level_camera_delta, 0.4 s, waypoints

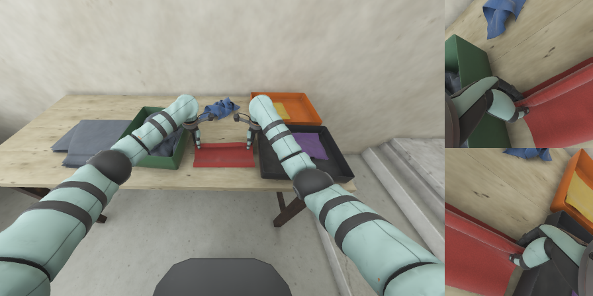R 115 497 424, -16 84 -52, 25 54 80, 4, tips 13 31 103, 18 47 105, 3 49 104. L -105 497 428, 16 84 -52, 25 -55 -80, 6, tips 13 -30 103, 18 -48 105, 4 -50 105. Base. Head 0 40. Camera 1327, 0 77 64, 100 0 0

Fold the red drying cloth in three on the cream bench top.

R501499505500500500525t499487501i500514501m500511501 L500501504501501500524t499512501i500487501m500489500 B500500500
